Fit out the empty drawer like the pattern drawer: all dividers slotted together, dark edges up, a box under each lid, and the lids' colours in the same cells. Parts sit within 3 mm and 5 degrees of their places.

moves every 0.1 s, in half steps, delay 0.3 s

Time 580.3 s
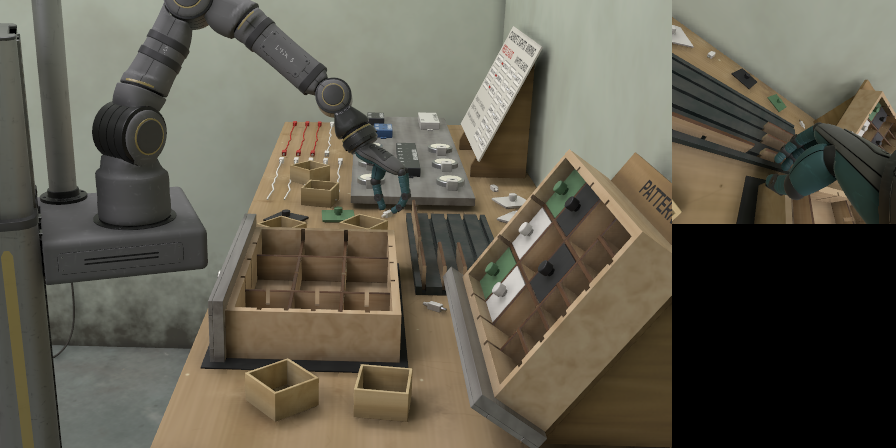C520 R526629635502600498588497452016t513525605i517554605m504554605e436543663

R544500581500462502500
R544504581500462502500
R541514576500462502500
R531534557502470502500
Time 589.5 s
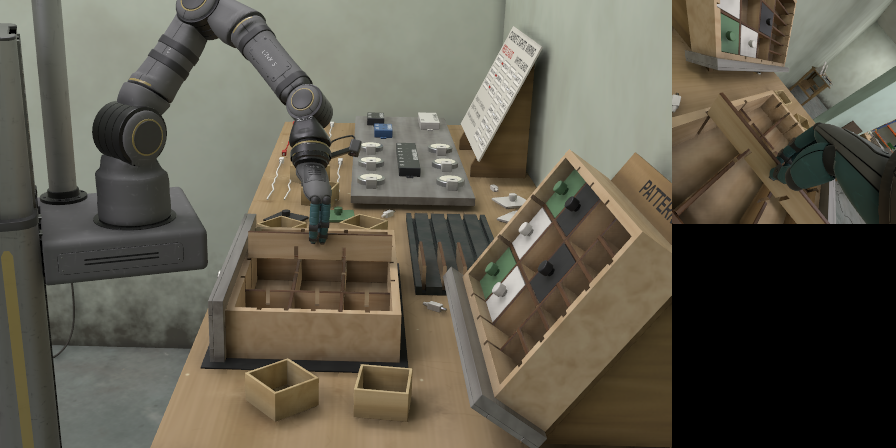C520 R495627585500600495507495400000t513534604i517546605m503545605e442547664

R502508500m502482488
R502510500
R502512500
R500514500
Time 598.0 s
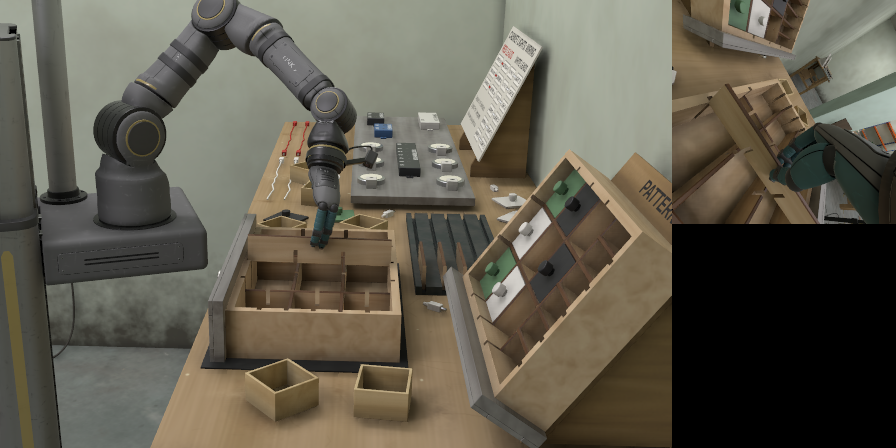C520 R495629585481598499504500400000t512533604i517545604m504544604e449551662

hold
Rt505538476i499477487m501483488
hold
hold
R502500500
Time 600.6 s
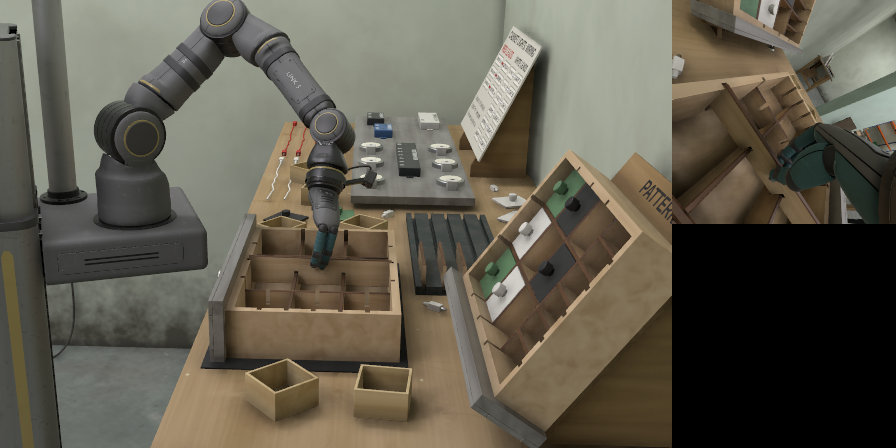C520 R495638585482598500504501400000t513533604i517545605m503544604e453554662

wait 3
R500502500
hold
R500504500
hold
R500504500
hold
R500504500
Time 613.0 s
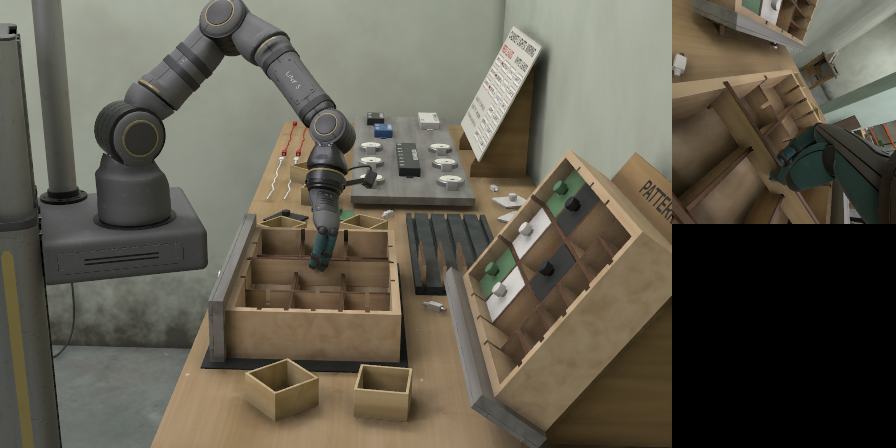C520 R495638585481598504504504400000t512533604i517545604m502544604e453553660

hold
hold
hold
R500502502498500498500
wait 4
R502502502
hold
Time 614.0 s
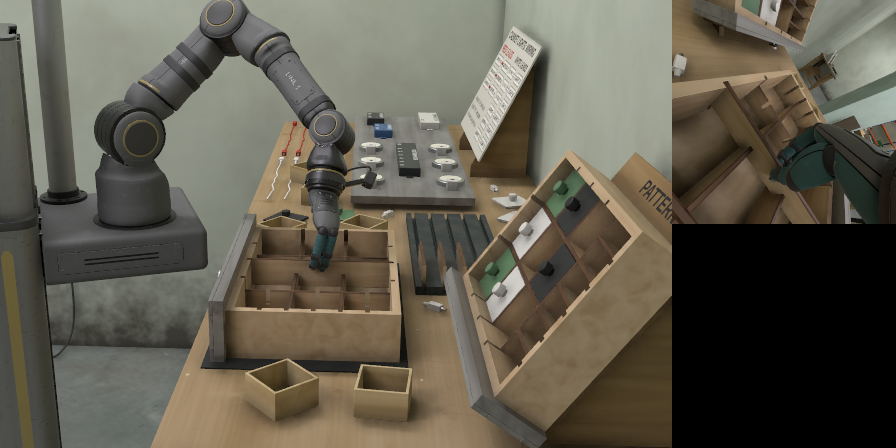C520 R495639585482598502504503400000t512533604i517545604m502545604e453554660

hold
R500502502
R500504502
hold
R502504502
R502504502
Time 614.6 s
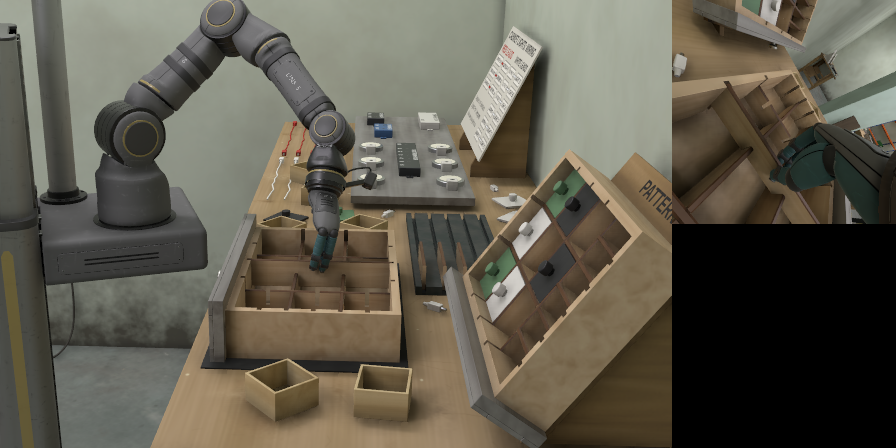C520 R495639585482598502504503400000t512533604i517545604m502545604e453554660

R502506502
R500508502
R500512502
R500512502
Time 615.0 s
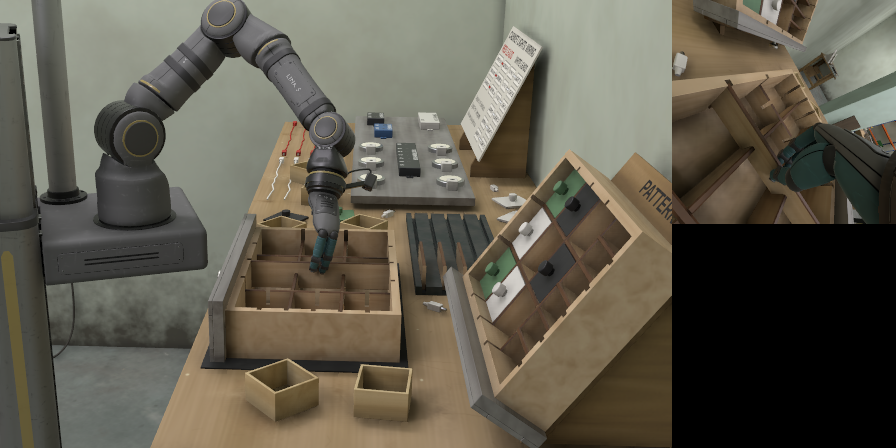C520 R495640585482598502504503400000t512533604i517545604m502545604e453554660

R500512502
R500512502
R502510502
R502510502
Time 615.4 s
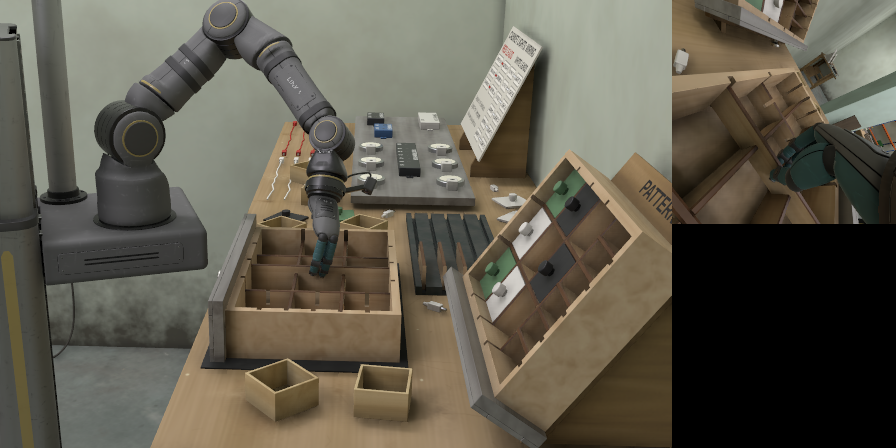C520 R495641585482598502504503400000t512533604i517545604m502545604e454555660

R502508502
R500508502
R500506502
hold
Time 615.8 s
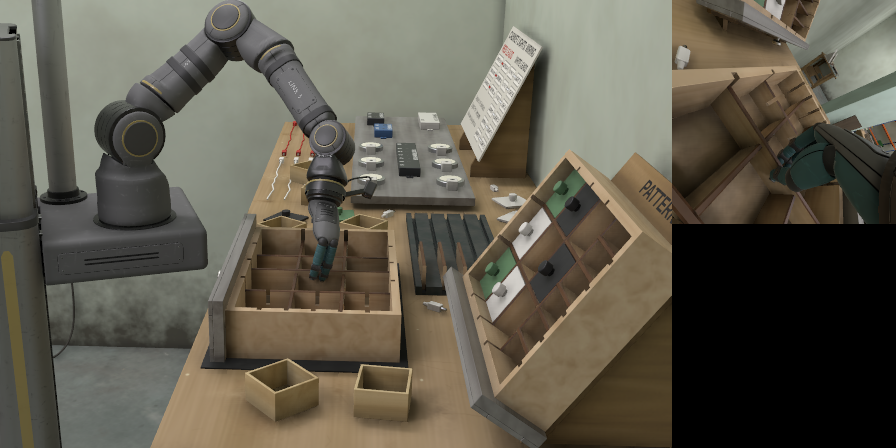C520 R495643585482598502504503400000t512533604i517545604m502545604e455556660

R500504502
hold
hold
hold
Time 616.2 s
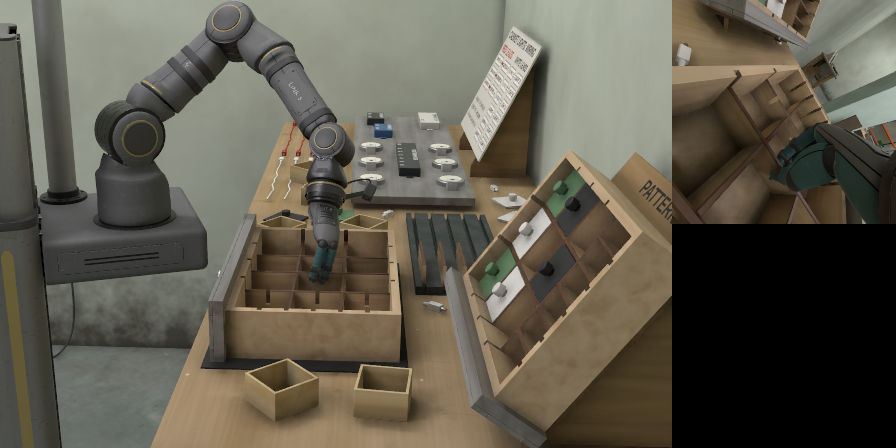C520 R495644585482598502504503400000t512533604i517545604m502545604e455556660

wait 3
Rt501522490i500487494m502492495
Rt499500500i500499500m500499500
Rt500499500i499501500m499501500
R502502502t499499500i497501500m499501500
Rt500499499i499501499m500502499
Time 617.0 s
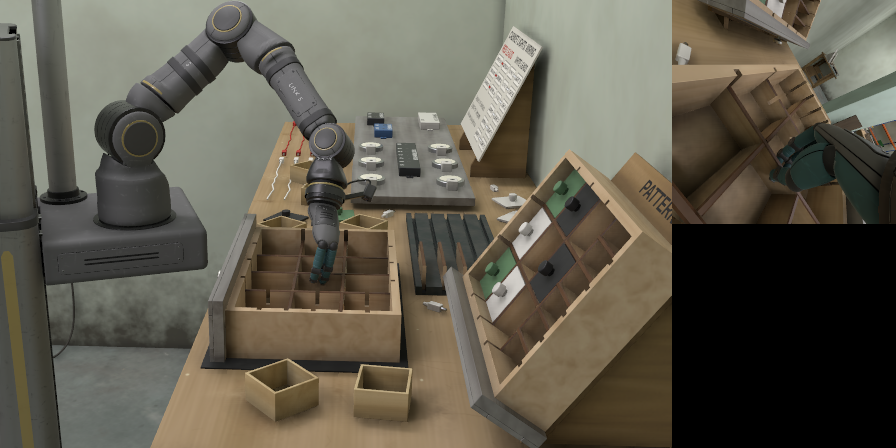C520 R495644585482598502504503400000t513533605i520546605m503545604e455556660

Rt500498499i499502499m500502499
Rt500492499i500507499m500507500
Rt500494500i500508500m501507501
Ri501505501m501504501
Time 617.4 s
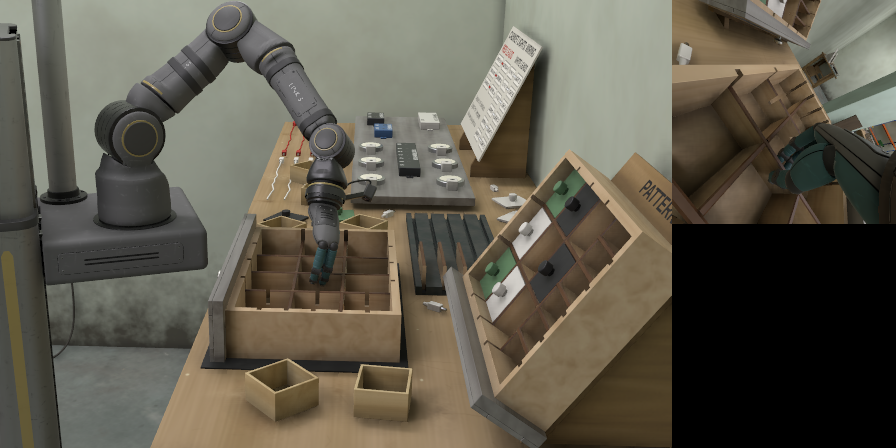C520 R495644585482598502504503400005t512530604i517548605m502548604e455556660

Ri500500501m501501501
Ri500498501
Rt501500500
hold
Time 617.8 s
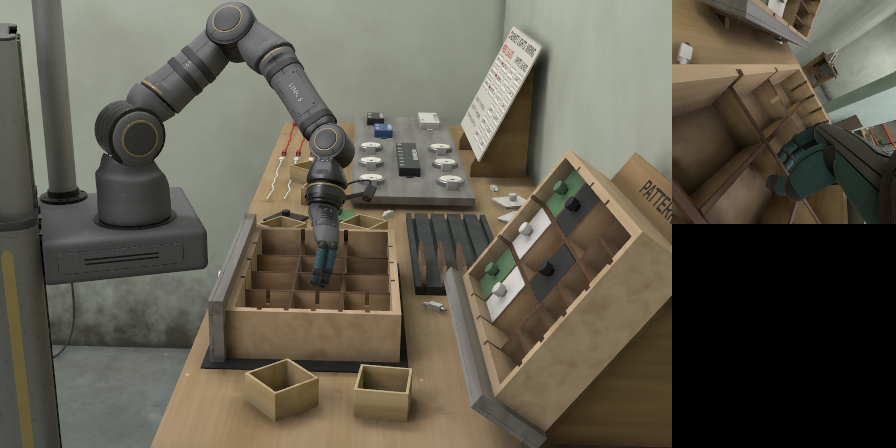C520 R495644585482598503504503400017t512525604i518555605m503554605e455556660

hold
R500486500t500501500
R500468500
R500446500
R504432499
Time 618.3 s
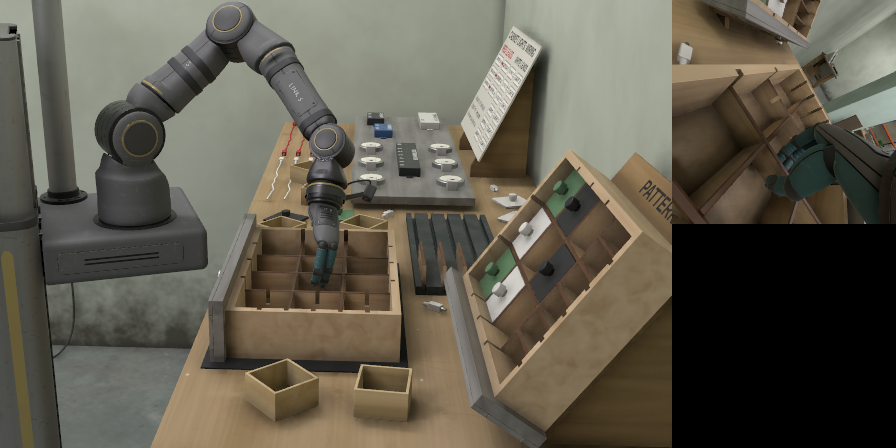C520 R495644585482598503504503400016t513524604i517553606m503554605e455556660

R513430506502492500500
R527436515502482500500
R541458523502472498500
R550480527502466498500
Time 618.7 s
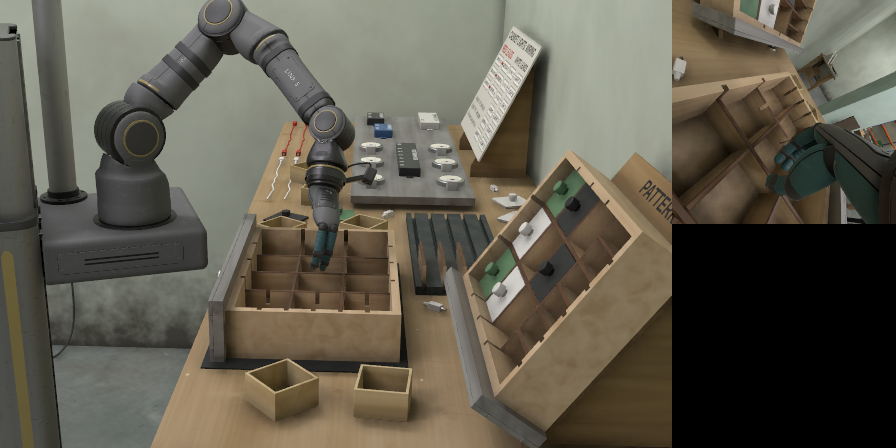C520 R495635585482598502504503400015t513525604i517553606m503554605e452553660

R556496528503462495500
R557500530503462495500
R557500530503462495500
R555500530503462495500
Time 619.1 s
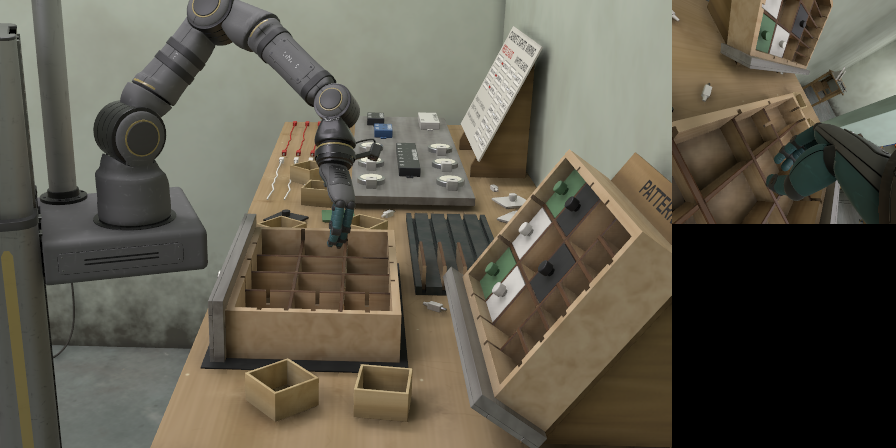C520 R502629589483599501520504402015t513525604i517553606m503554605e447549660

R555500530503460495500
R552502529503462495500
R555500530503462495500
R554502528503462495500
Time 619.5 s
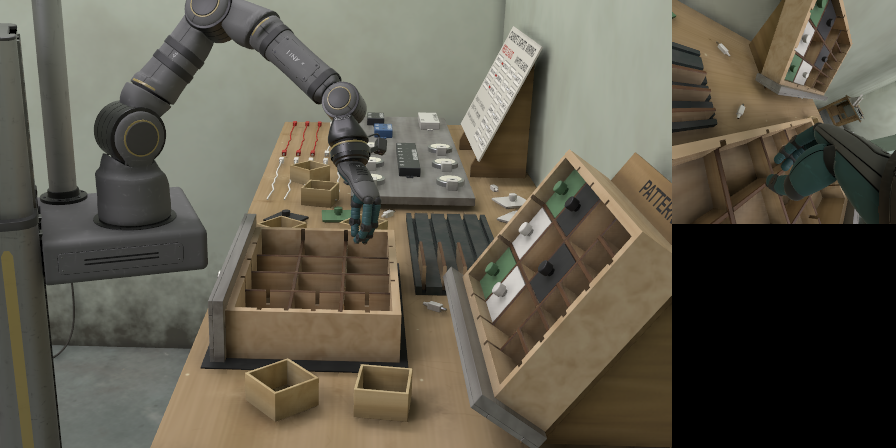C520 R512629594485599499542505409015t513525604i517553606m503554605e447548658

R554502528505460495500
R554500528505460495500
R554500528505462495500
R557500530503462495500
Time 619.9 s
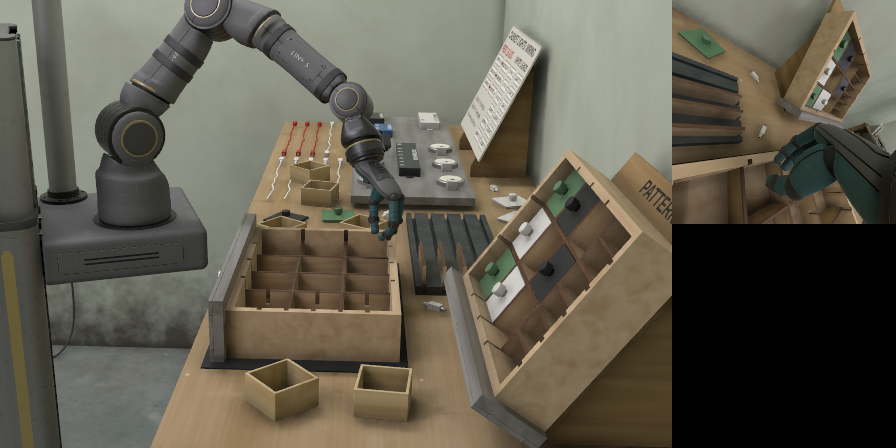C520 R521629599488599498562506421015t513525604i517553606m503554605e447547655

R555500530503462495500
R555502530503462495500
R554500528503462495500
R554500528503462495500
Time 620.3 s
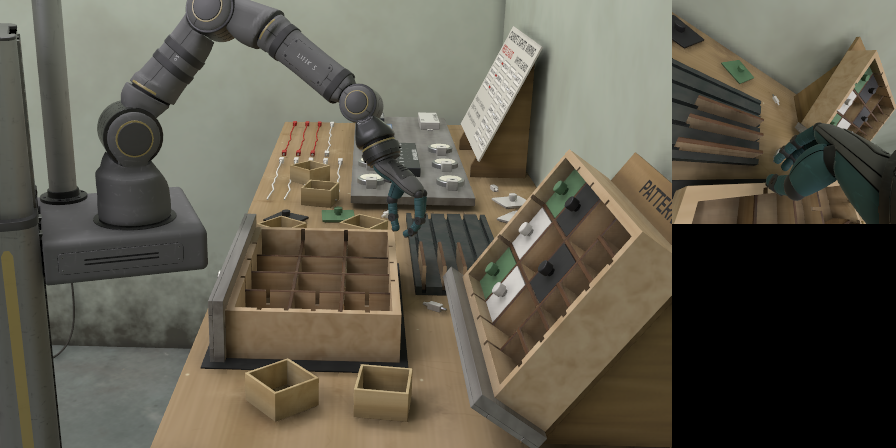C520 R531629604491600498578506438015t513525604i517553606m503554605e448547650

R556500528505462495500
R557500530505462495500
R556502528505462495500
R555502530503462493500
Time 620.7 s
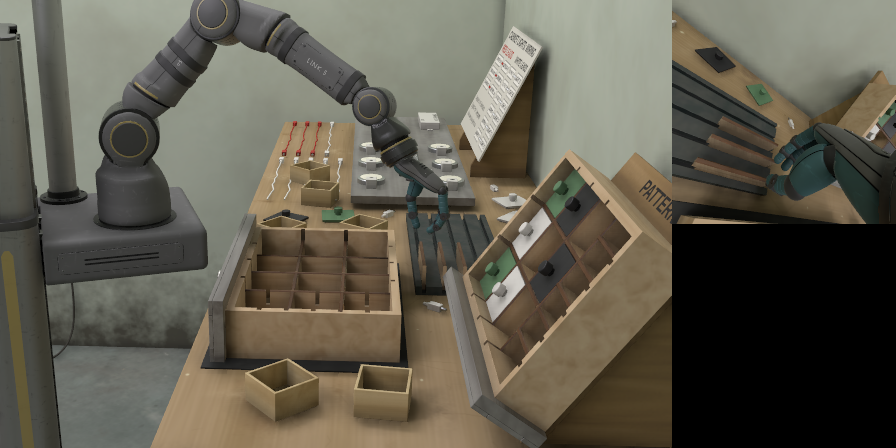C520 R540629609494600497590505457015t513525604i517553606m503554605e451548644

R554504528503462493500
R552510527503462493500
R543530520503470495500
R529552513504480497500
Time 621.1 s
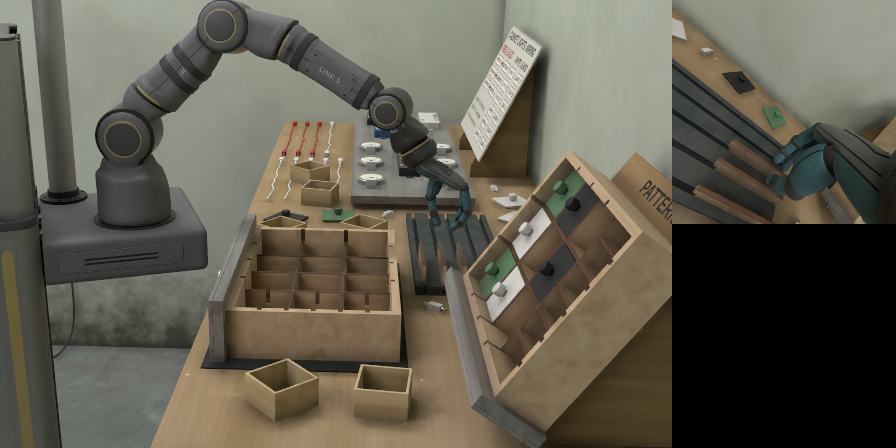C520 R550630614497600499598503479015t513525604i517553606m503554605e455551638

R513558506
R504552501
R500542500
R498534500
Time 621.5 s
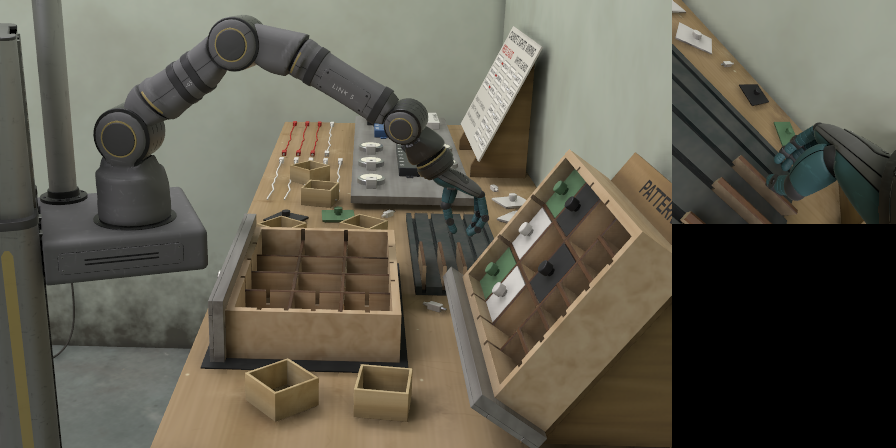C520 R556636618499600500600501495015t513525604i517553606m503554605e459557632

R500528502
R500522500
R500518500
R500512500
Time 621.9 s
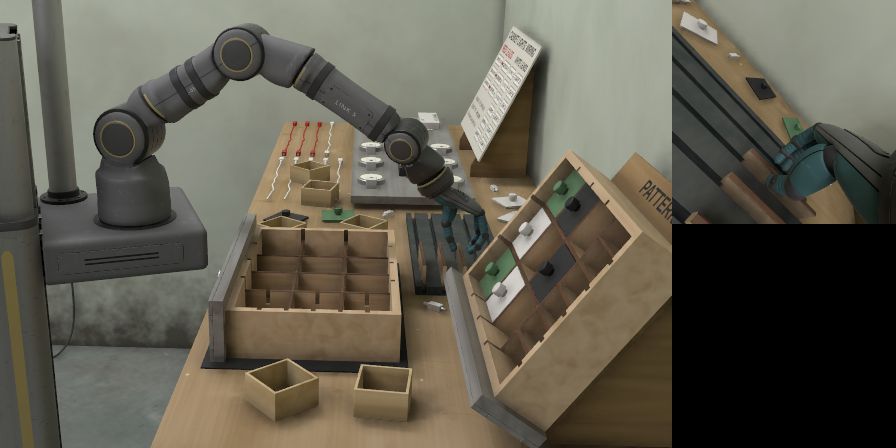C520 R557643618499600500600501496015t513525604i517553606m503554605e462561630

hold
R500502500
hold
hold
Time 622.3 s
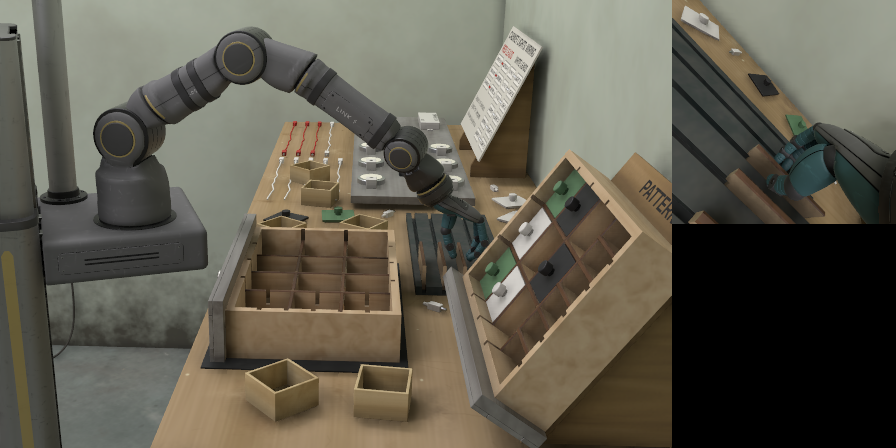C520 R557646618499600500600501496015t513525604i517553606m503554605e463562630

hold
hold
R498498500
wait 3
Rt500501500i500496500m500497500
Rt500504500i500494500m500495500
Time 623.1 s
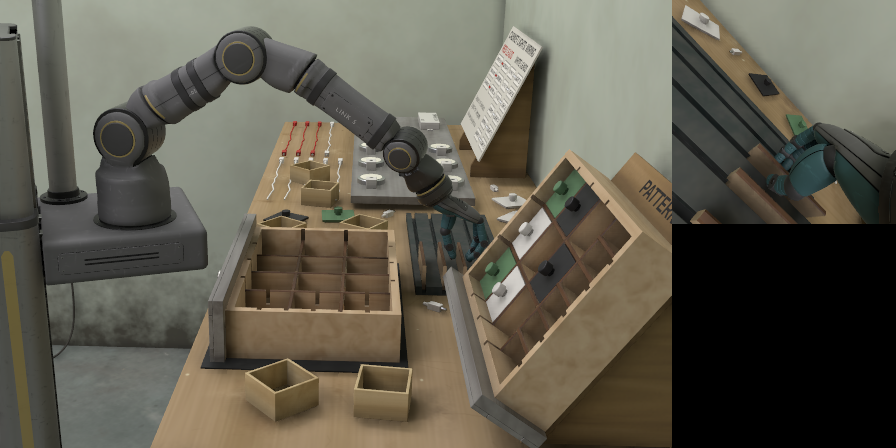C520 R556646618499600500600501496015t513525604i517553606m503554605e463562630

Ri500494500m500495500
Rt500504500i500493499m500495500
Rt500503500i500494499m500495500
Rt500503500i500495500m500495500
Rt500499500i500499500
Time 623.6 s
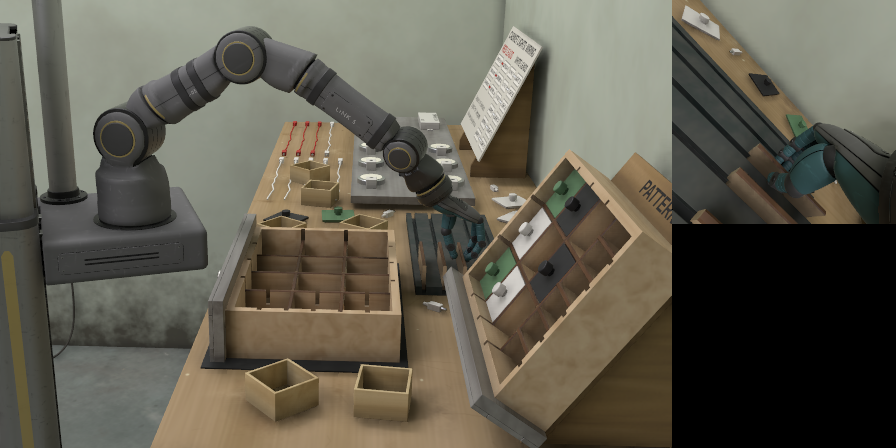C520 R556646618499600500600501496007t513528604i517548606m503549605e463562630

Rt501515494i499490495m500496497
Rt504530485i498480488m501491494
Rt506539475i498474482m501488492
Rt506537476i498475483
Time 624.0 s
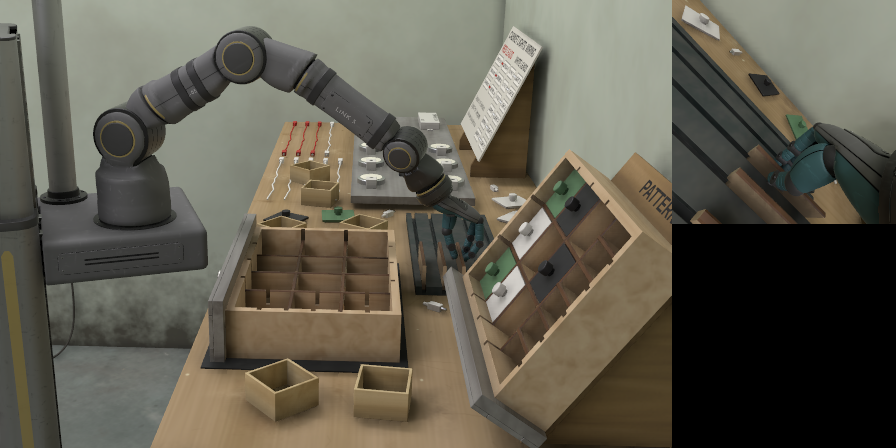C520 R556646618499600500600501496004t513528605i517544606m503545606e463562630

Ri497474484m500488493
R500496500m500487493
R500486500
R500472500
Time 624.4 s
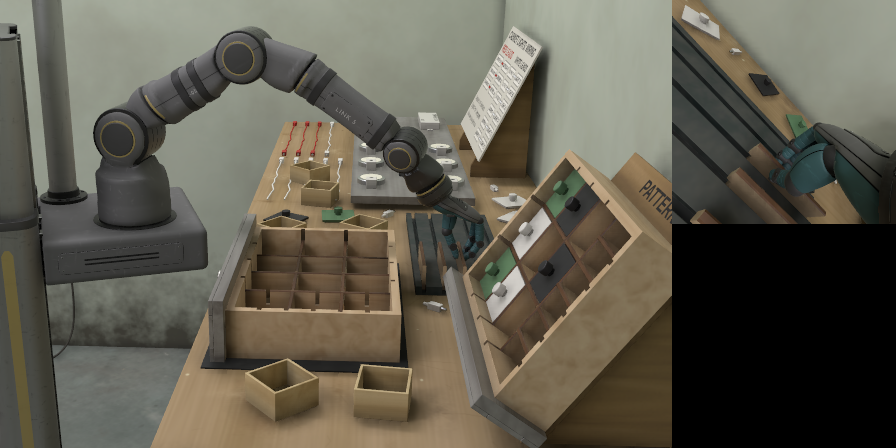C520 R557646618499600500600501496000t513532603i518544605m505544604e463562630

R500454500
R498440498
R497428496
R495420495t506535478i497472482m502486492
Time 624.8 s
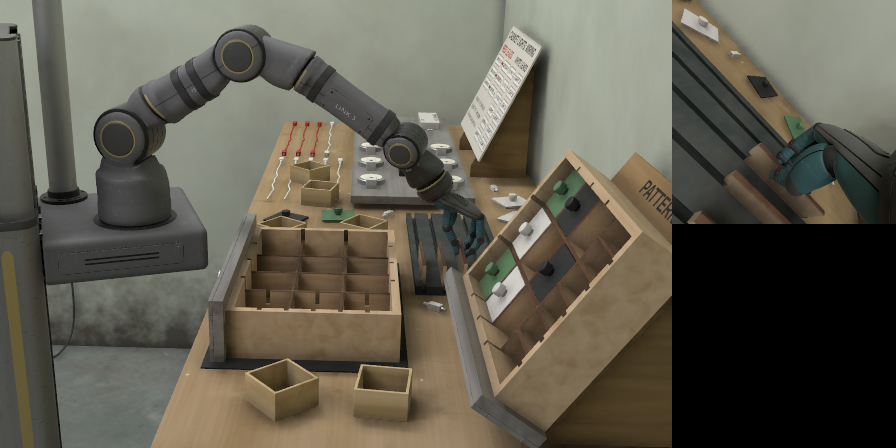C520 R557643618500600500600500496000t513532603i518544605m503545605e462561630

R489418486
R481424473500500498500
R469446455
R461468442
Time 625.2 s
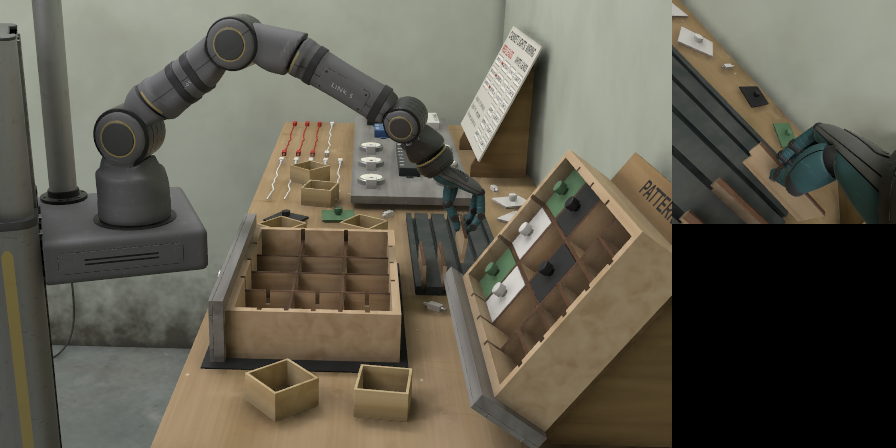C520 R556631617500600500600500496000t513533603i518544605m503545605e459557631

R453488434500498500500
R450496430500498498500
R450498430
R452496430498500498500
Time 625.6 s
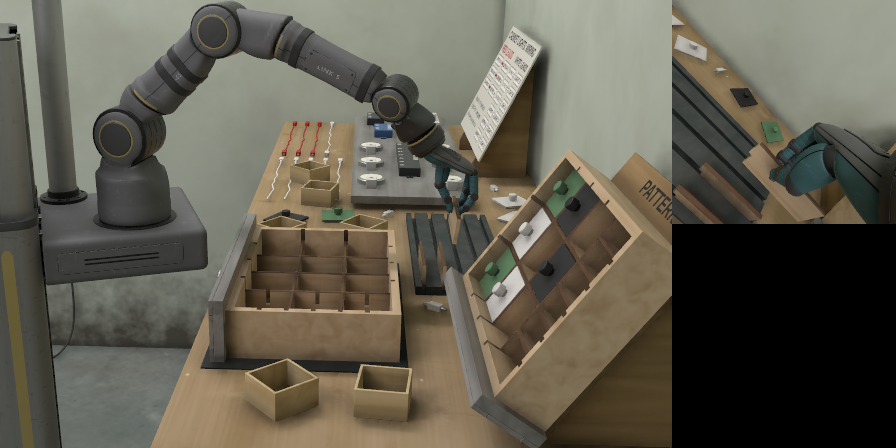C520 R551622610501600500600499496000t513533603i518544605m503545605e453551629

R453498432
R453498432
R450498430500500500500
R450498430500500498500
